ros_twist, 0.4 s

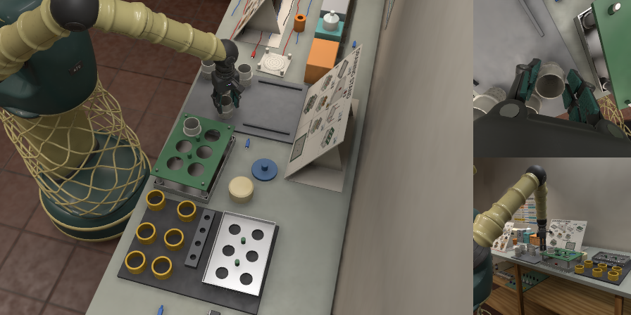R 673 221 87, 0 0 -100, -52 -86 0, 51. Camera 1346 -692 1354, -33 48 -82, 83 56 -1

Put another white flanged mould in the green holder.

twist: {linear: {x: 0.001, y: -0.057, z: 0.163}, angular: {x: 0.00, y: 0.00, z: 0.00}}
gripper: {position: 0.041}
